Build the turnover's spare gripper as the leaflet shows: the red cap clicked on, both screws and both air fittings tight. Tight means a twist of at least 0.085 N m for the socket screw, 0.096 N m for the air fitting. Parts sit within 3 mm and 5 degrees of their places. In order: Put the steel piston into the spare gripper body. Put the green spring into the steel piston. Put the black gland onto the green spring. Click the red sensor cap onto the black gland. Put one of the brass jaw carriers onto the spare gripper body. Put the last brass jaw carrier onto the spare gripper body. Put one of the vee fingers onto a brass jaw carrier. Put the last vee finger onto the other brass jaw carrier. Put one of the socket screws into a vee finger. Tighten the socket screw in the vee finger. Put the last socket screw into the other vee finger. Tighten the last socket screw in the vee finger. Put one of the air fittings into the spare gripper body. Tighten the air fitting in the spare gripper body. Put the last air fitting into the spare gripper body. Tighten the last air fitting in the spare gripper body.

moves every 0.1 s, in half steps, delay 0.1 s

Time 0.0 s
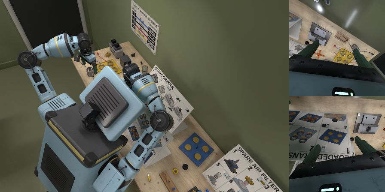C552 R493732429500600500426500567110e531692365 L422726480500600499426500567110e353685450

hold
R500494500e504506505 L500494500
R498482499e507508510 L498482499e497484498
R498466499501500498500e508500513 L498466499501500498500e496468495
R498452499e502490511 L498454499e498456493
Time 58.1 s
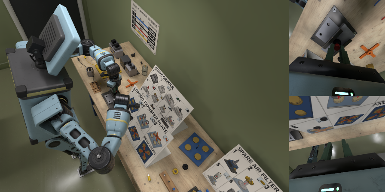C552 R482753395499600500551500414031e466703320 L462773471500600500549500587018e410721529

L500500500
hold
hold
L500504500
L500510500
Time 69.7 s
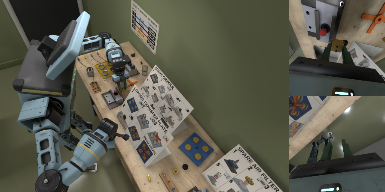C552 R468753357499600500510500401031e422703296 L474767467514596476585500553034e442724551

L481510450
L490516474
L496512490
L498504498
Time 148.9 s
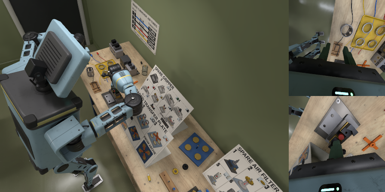C552 R465769467500600500484500599000e497707397 L401753516500600500586500551041e324705520

R500500500501382498500
R499500502501382498500
R500500500500382500500
R500500500500384500500e500494500
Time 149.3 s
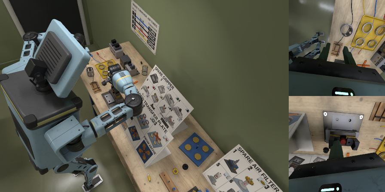C552 R465769467500600500413500549000e497707397 L401753516500600500586500551041e324705520

R500500500500382500500
R500500500500388500500
R500506500500432500500
R500510500501484498500
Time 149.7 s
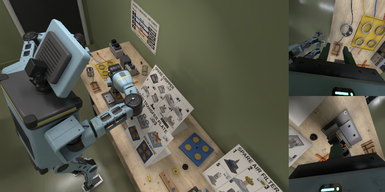C552 R465769467499600500402499480000e497707397 L401753516500600500586500551041e324705520

R500508500500546500500
R500506500499594502500
R500506500499616502500
R500506500500620500500
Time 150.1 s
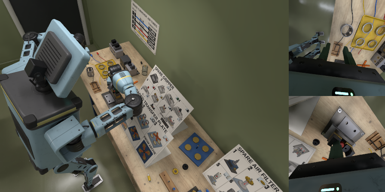C552 R465769467499600500402499522000e497708397 L401753516500600500586500551041e324705520

R500506500500622500500
R500506500499620502500
R500506500499620502500e499496502
R500506500499620502500
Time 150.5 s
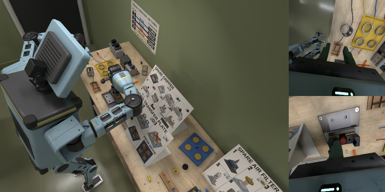C552 R465769467500600500456500590000e497708397 L401753516500600500586500551041e324705520

R500506500500620500500
R500506500500620500500
R499506502502618501500
R499506502502618501500
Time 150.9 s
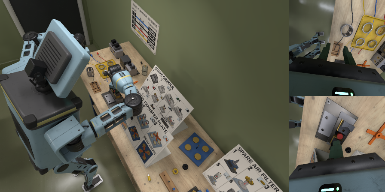C552 R465769467500600500553500585000e497707397 L401753516500600500586500551041e324705520

R499506502499620502500
R499506502499622502500
R499506502500618500500e500496500
R499506502502620501500
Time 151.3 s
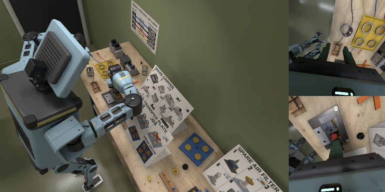C552 R465769467500600500599500513000e497707397 L401753516500600500586500551041e324705520

R499506502502620501500
R499506502500620500500
R499506502499622502500
R499506502499620502500
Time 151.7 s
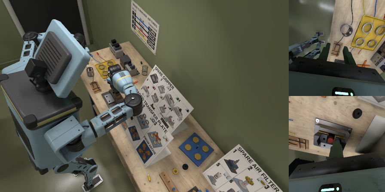C552 R465769467500600500572500431000e497707397 L401753516500600500586500551041e324705520

R500506500500620500500
R500506500500620500500e500494500
R500506500500620500500
R500506500500620500500
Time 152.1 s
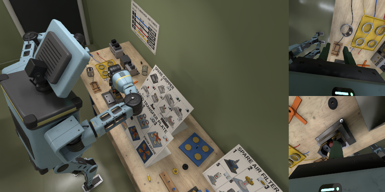C552 R465770467500600500492500400000e497706397 L401753516500600500586500551041e324705520

R500506500500620503500
R500506500500612503500
R500506500500570500500
R500506500498526499500
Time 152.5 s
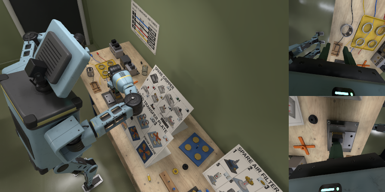C552 R465770467500600500427500432000e497706397 L401753516500600500586500551041e324705520

hold
hold
R500500500
R500496500500494500500
R500496500500452500500
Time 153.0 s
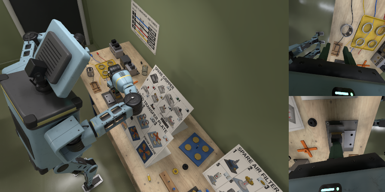C552 R465769467500600500426500433000e497706398 L401753516500600500586500551041e324706520

R500496500500406500500
R500498500500386500500
R500500500500382500500
R500502500500382500500
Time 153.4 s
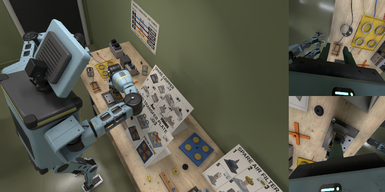C552 R465769467500600500485500401000e497706397 L401752516500600500586500551041e324705520

R500502500500382500500
R500500500501382498500e500496500
R500500500501382498500
R500500500500382500500
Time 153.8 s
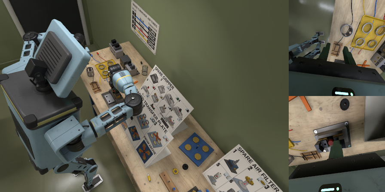C552 R465769467500600500559500419000e497706397 L401753516500600500586500551041e324705520

R500502500500382500500
R500500500500382500500
R500500500501382498500
R500500500501382498500
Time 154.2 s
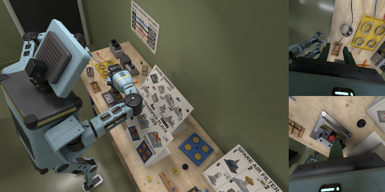C552 R465769467500600500600500496000e497707397 L401753516500600500586500551041e324705520

R500500500500384500500
R500500500500382500500
R500500500500382500500
R500500500501382498500
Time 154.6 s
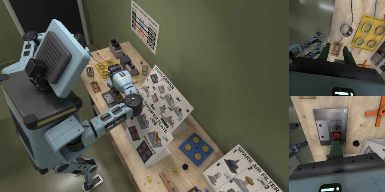C552 R465769467500600500558500582000e497708397 L401753516500600500586500551041e324705520

R500500500501382498500e499494502
R500502500500384500500
R500500500500384500500
R500502500498380499500
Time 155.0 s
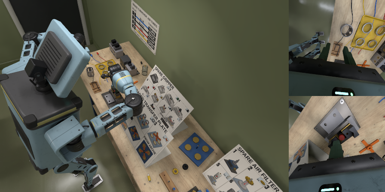C552 R465769467499600500473500596000e497707397 L401753516500600500586500551041e324705520

R502500501501382498500
R499500502501382498500
R500500500500382500500
R498500499498380499500
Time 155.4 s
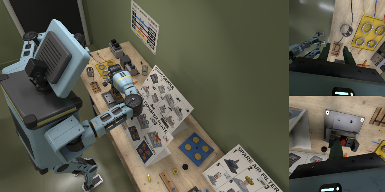C552 R465769467500600500408500539000e497708397 L401753516500600500586500551041e324705520

R500502500500390500500
R500506500500432500500
R500510500500486500500
R500508500500546500500
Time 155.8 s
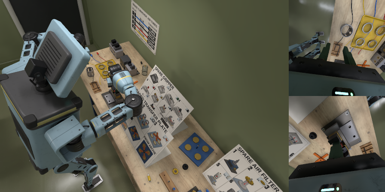C552 R465769467499600500403499478000e497708397 L401753516500600500586500551041e324705520

R500506500500594500500
R500506500500616500500e502496501
R500506500499620502500
R500506500499620502500
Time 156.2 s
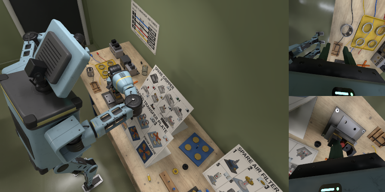C552 R465770467500600500406500533000e497708397 L401753516500600500586500551041e324706520

R500506500500622500500
R499506502500620500500
R499506502502620501500
R499506502502618501500
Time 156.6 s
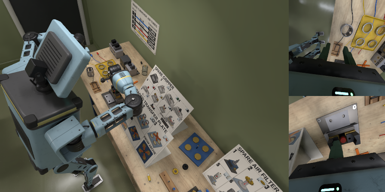C552 R465770467500600500477500597000e497708397 L401753516500600500586500551041e324706520

R499506502500622503500
R499506502499620502500e500496500
R499506502500620500500
R499506502500618500500
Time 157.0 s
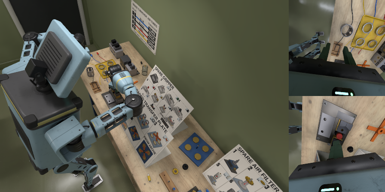C552 R465770467500600500553500585000e497708397 L401753516500600500586500551041e324706520

R499506502502620501500
R500506503502620501500
R502506501500620500500
R502506501499620502500
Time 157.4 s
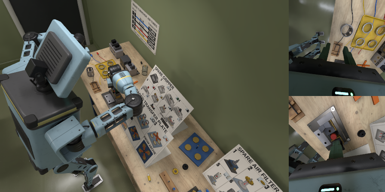C552 R465770467500600500600500502000e497708397 L401753516500600500586500551041e324706520

R502506501500620500500
R502506501500620500500
R502506501500618500500
R500506500500620500500e498496499
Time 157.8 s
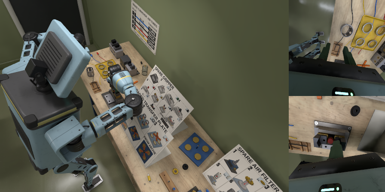C552 R465770467500600500573500431000e497708398 L401753516500600500586500551041e324706520

R500506500500622500500
R500506500500620500500
R500506500500620500500
R500506500499620502500
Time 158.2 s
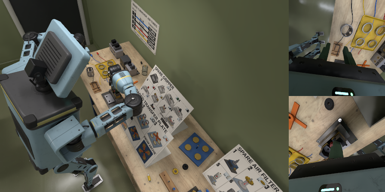C552 R465770467500600500491500400000e497707397 L401753516500600500586500551041e324705520

R500506500499612502500
R500506500500570500500
R500506500500526500500
hold
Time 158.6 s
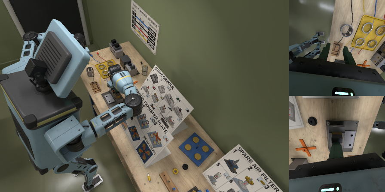C552 R465770467500600500427500432000e497708397 L401753516500600500586500551041e324705520

hold
R500500500
R500496500500492500500
R500496500500454500500
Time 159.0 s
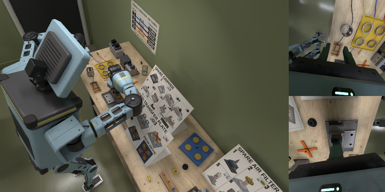C552 R465770467500600500426500433000e497708397 L401753516500600500586500551041e324705520

R500496500500414500500
R500498500500394500500
R500500500501388498500
R500500500501390498500e500494500
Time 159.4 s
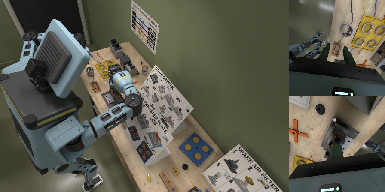C552 R465769467500600500481500402000e497708397 L401752516500600500586500551041e324705520

R500500500500390500500
R500500500500390500500
R500502500500390500500
R500500500500390500500
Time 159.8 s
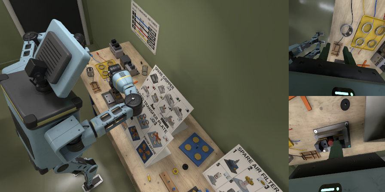C552 R465769467500600500560500420000e497707397 L401753516500600500586500551041e324705520

R500500500500390500500
R500500500501390498500
R500500500501388498500
R500500500500388500500
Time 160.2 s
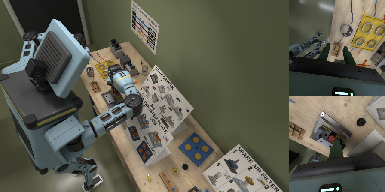C552 R465769467500600500600500502000e497708397 L401753516500600500586500551041e324705520

R500502500500392500500
R500502500500392500500
R500500500500390500500
R500500500500388500500
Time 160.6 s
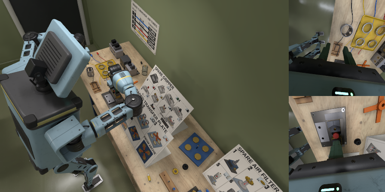C552 R465769467500600500574500567000e497708397 L401753516500600500586500551041e324705520

R500500500501390498500e500494500
R500500500501390498500
R500500500500390500500
R500502500500390500500
